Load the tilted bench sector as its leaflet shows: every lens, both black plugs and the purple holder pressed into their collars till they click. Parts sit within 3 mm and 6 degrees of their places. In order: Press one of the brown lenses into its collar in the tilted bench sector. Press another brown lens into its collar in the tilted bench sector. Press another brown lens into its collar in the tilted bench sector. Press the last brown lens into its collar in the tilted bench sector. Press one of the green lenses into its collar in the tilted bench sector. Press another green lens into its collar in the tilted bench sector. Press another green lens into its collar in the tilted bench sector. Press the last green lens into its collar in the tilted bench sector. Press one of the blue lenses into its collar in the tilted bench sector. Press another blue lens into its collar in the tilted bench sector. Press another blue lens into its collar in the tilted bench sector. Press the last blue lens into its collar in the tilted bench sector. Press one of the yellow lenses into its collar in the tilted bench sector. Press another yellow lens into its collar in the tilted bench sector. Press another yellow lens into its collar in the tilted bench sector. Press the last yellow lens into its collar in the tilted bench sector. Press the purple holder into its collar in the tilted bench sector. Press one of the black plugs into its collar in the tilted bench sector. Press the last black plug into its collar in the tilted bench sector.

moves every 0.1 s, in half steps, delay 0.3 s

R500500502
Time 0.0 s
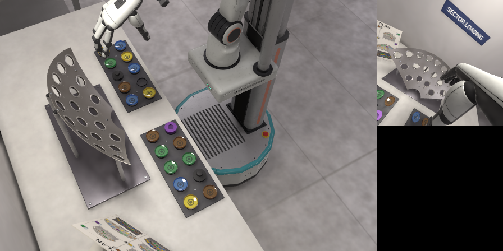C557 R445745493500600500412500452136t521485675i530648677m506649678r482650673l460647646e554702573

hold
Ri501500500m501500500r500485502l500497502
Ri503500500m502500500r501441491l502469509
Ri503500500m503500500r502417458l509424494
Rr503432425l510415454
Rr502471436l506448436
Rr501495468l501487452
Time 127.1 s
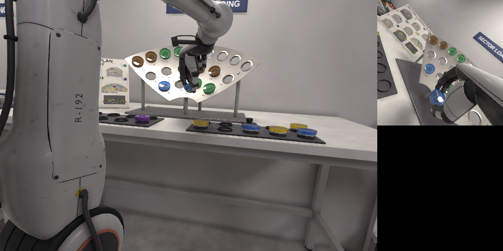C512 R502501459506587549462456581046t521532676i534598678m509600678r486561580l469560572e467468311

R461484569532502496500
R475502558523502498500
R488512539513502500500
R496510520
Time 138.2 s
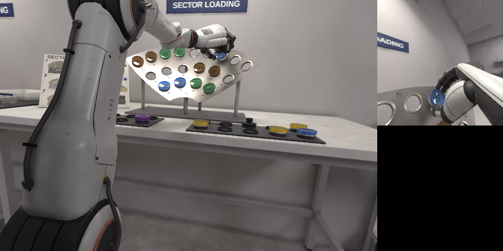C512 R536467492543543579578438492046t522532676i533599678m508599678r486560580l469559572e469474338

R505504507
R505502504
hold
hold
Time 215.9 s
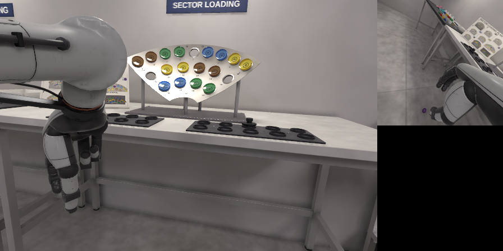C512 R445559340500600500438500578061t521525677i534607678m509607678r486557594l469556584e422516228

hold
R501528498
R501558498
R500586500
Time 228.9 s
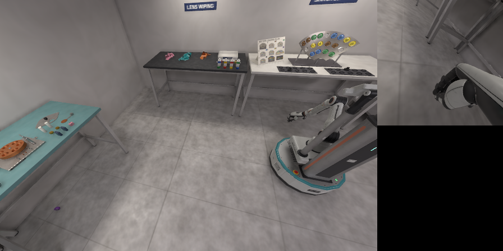C547 R857849581501600502443499582000t524569674i536577678m508565674r486560583l469558575e852702501

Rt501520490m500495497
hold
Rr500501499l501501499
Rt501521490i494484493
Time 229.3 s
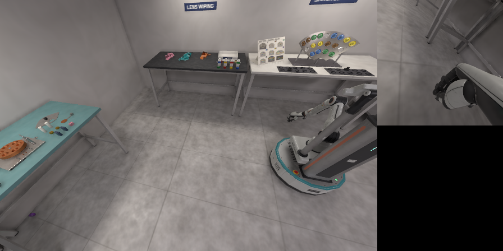C547 R857849581501600502443499582000t523569674i536577679m507565674r486560582l469558575e852702501

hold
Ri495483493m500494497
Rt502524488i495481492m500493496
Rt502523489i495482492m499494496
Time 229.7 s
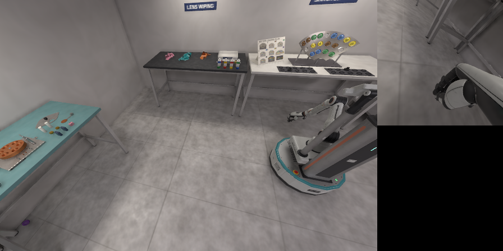C547 R857849581501600502443499582000t523569673i534578679m508565674r486561581l470559574e852702501

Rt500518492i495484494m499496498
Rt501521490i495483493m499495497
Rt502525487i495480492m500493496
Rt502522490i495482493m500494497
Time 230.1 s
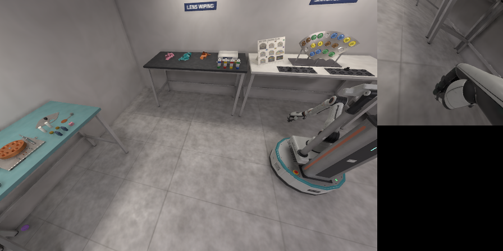C547 R857849581501600502443499582000t523570673i535577679m508565673r486561581l470559574e852702501

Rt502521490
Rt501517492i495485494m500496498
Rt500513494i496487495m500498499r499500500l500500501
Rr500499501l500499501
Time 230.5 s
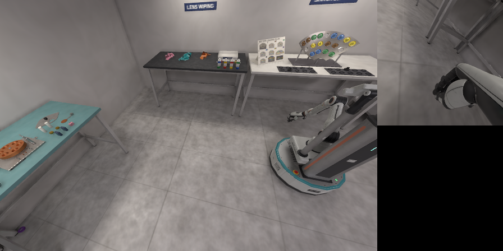C547 R857849581501600502443499582000t524570674i536577679m508565674r486561581l470559574e852702501

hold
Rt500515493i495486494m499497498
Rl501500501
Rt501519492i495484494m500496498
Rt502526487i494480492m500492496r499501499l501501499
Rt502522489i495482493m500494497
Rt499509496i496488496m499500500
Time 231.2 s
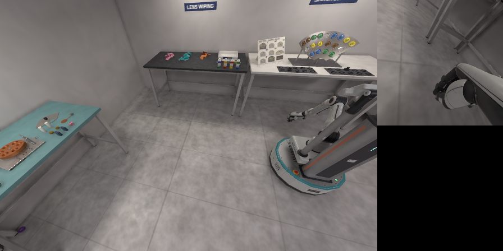C547 R857849581501600502443499582000t523570673i535578679m508565673r486560582l469558575e852702501

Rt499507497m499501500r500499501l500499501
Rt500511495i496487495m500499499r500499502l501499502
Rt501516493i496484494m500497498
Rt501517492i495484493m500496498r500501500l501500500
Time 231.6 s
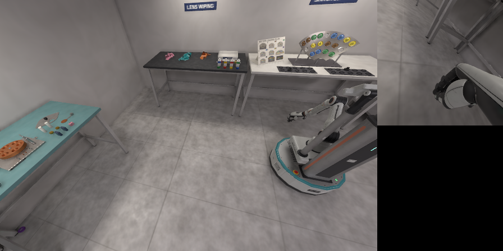C547 R857849581501600502443499582000t524569674i535578679m508565674r485560582l469558574e852702501

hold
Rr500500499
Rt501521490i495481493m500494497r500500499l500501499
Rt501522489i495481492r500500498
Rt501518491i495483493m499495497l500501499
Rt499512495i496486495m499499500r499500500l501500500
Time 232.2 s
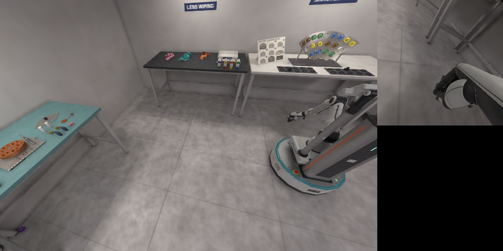C547 R857849581501600502443499582000t524570673i535578679m508565673r486560583l469558575e852702501

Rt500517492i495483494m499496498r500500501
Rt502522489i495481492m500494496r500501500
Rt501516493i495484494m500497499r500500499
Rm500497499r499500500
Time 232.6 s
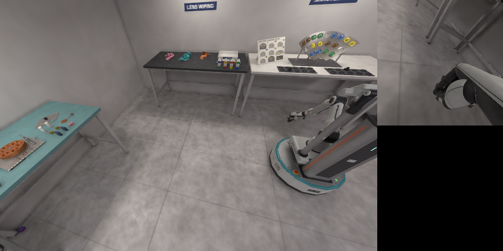C547 R857849581501600502443499582000t524570673i535578679m508565674r485560582l469559575e852702501

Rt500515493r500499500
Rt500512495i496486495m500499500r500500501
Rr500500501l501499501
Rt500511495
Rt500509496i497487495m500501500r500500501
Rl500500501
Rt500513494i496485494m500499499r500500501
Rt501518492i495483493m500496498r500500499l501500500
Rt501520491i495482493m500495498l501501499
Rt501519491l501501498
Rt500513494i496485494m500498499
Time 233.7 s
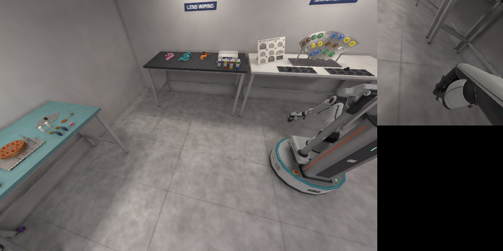C547 R857849581501600502443499582000t524570674i535578679m508564674r486560583l469558575e852702501

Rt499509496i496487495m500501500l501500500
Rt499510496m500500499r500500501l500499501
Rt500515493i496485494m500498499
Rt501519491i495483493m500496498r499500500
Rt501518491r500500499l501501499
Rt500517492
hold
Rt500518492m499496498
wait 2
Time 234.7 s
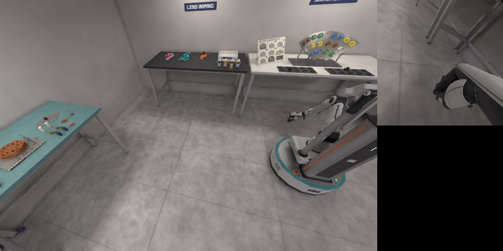C547 R857849581501600502443499582000t524570673i535579679m509564673r486560583l470558575e852702501

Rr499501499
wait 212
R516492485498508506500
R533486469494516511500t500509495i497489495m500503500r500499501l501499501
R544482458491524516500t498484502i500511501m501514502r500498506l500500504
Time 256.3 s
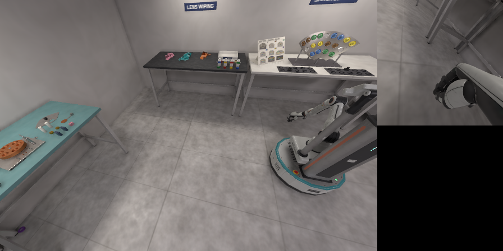C547 R857849581501600502443499582000t524570673i535579679m508564673r485560582l469559575e852702501

R547480450490528517500t498465504i502526501m501531505r500499506l501498507
R549478447489528519500t498457505i499524500m501538506r500499504l500499504
R545478446489528519500t498468502i498517498r500500503l500499502
R542478444489528519500m500514500r500500503l500500502
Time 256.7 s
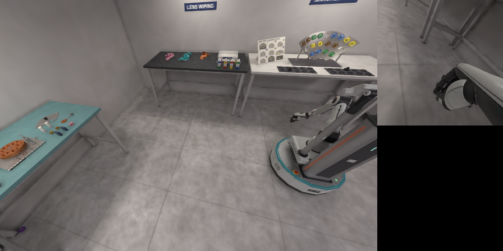C547 R864846573492600497455499589000t525568672i535585679m508569672r486559586l469558577e856701497

R540476443490528520500r500500503
R539476444489528519500i500501500r500500503l501500502
R537476443487528520500r500499502l501500502
R534474443487528520500r500499502l501499502
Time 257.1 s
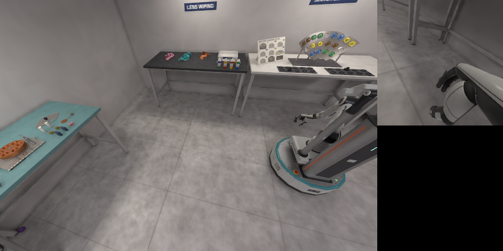C547 R873841561476597494475500597058t522527677i533607678m509606678r486558590l469557582e862697489

R532476444489528519500
R527476443490526520500
R527476443490526520500
R526476442487528520500
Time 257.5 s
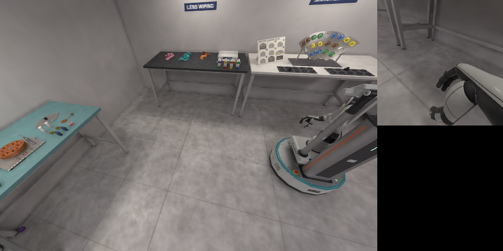C547 R881835547458591494500507600060t522526676i533607678m509607678r486557594l470556584e868693479

R523474445490526520500
R518478449491522518500
R513482460491518516500
R505488479494510508500
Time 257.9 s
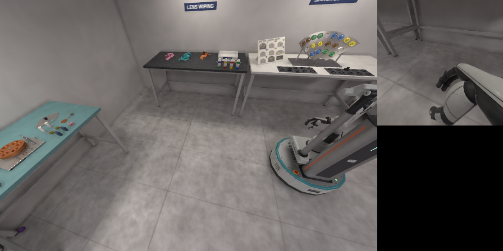C547 R886829535444583499519515597060t522526676i533607678m509607678r486557594l470556585e870690470

R502496494
hold
hold
hold
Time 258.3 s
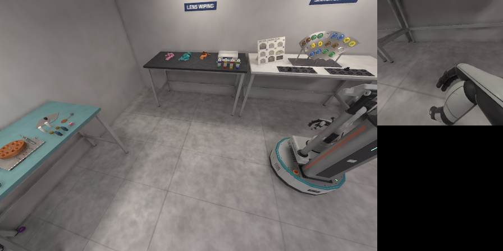C547 R888827529438578501527520594060t522526676i533607678m509607678r486557594l470556585e871689466

hold
R498500499
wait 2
R498498499
hold
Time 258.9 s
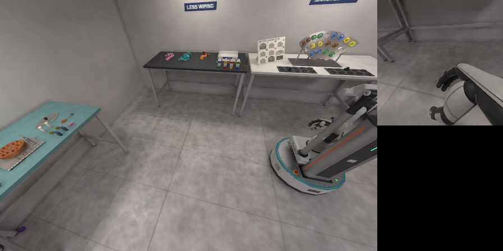C547 R887827529438578500526520594060t522526676i533607678m509607678r486557594l470556585e871689466

hold
R484498495497486500500
R467496491496474499500
R461494489494468498500
R465492487492466497500
R468492483491464498500
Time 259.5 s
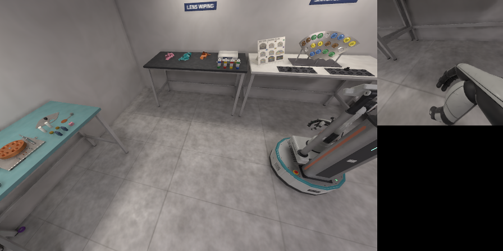C547 R884827528438578493517522596060t522526676i533607678m509607678r486557594l470556585e870689468

R471492481490464497500
R475492479490466497500
R479490477490466497500
R486488475488466496500
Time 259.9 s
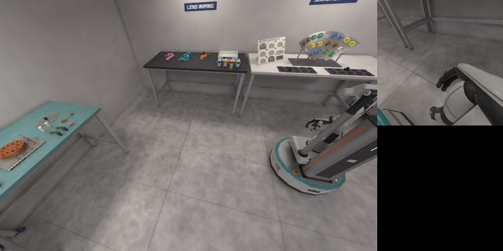C547 R877826523445579473493528596060t522526676i533607678m509607678r486557594l470556585e867688471

R489488474486466495500
R492488474485466494500
R496486475484466495500
R503484475485468494500
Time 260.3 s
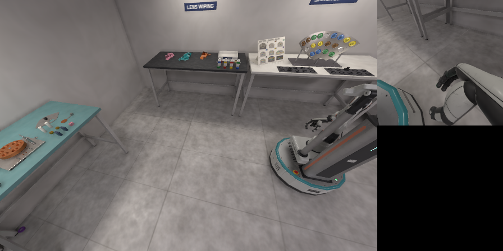C547 R874824518455578456473535590060t522526677i533607678m509607678r486557594l470556585e865687473

R507484473483468492500
R511482476482468491500
R514480478483468490500
R520478480483470490500
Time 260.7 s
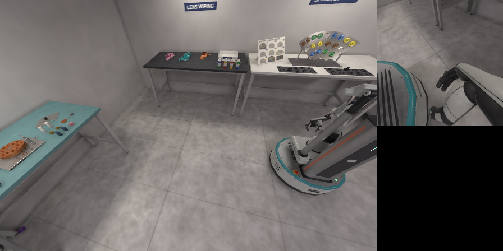C547 R875821511472574438455546576060t522526676i533607678m509607678r486557594l470556585e861687476

R525474483481470489500
R528472486481470486500
R530470490482472484500
R532466494482472484500
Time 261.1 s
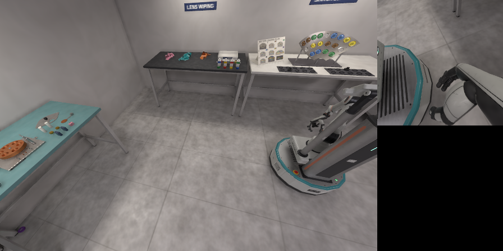C547 R881816505496565424442561555060t522526677i533607678m509607678r486557594l470556585e857686480

R532462497480472483500
R534458501481474481500
R536456505483474480500
R538454509482474477500
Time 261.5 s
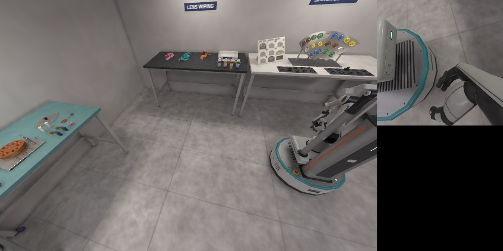C547 R889808503520554418441573534060t522526677i533607678m509607678r486557594l470556585e853686482

R538450513482476477500
R537446517483476475500
R536444522483478475500
R534442528485478474500
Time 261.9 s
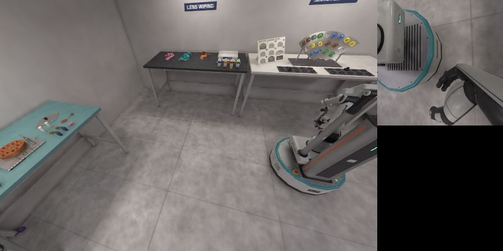C547 R897799504540541418448584516060t522526677i533607678m509607678r486557594l470556585e849685484

R533440529486478472500
R528434533487478470500
R524434535489480472500
R519442531491484476500
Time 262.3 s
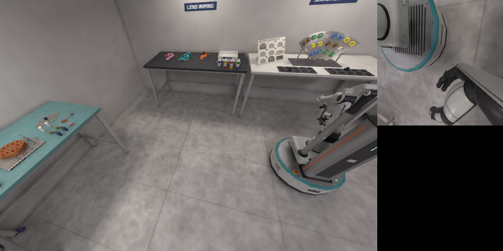C547 R906786510559523423464593500060t522526677i533607678m509607678r486557594l470556585e845685486

R514456525493488482500
R506476515496494489500
R502490504
hold
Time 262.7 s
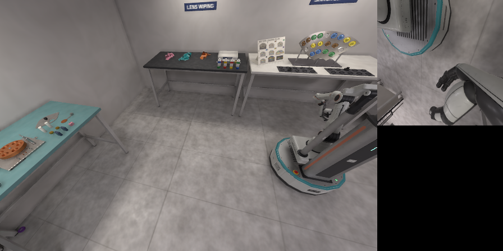C547 R912772517572506430482598490060t522526677i533607678m509607678r486557594l470556585e841684487

hold
R475502507503502502500
R448504513508504509500
R425502521510506513500
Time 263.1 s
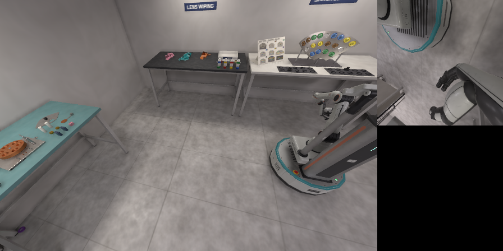C547 R912770518573503431485598488060t522526677i533607678m509607678r486557594l470556585e840685488

R411502523512508514500
R398502527512510517500
R398500524514510518500
R399496522513510520500
